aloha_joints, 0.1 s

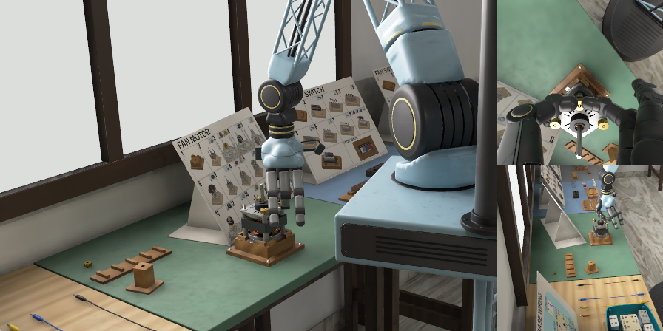R joints 50 35 18 126 -27 22 -127, 483 -291 918, 1 0 -100, -45 89 -1, 4, tips 0 -16 155, 30 99 175, 0 12 157, -30 104 173. Torso joints 580. Base. Camera -185 1257 1524, 42 -86 -29, -90 -42 -6
[0.868, 0.609, 0.308, 2.204, -0.471, 0.380, -2.213, 0.03, 0.000, -0.016, 0.155, 0.030, 0.099, 0.175, 0.000, 0.012, 0.157, -0.030, 0.104, 0.173, 0.580, 0.000, 0.000, 0.000]

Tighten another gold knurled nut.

[0.854, 0.616, 0.307, 2.192, -0.473, 0.394, -2.208, 0.00, 0.000, -0.011, 0.153, 0.030, 0.101, 0.173, 0.000, 0.002, 0.153, -0.030, 0.109, 0.169, 0.580, 0.000, 0.000, 0.000]
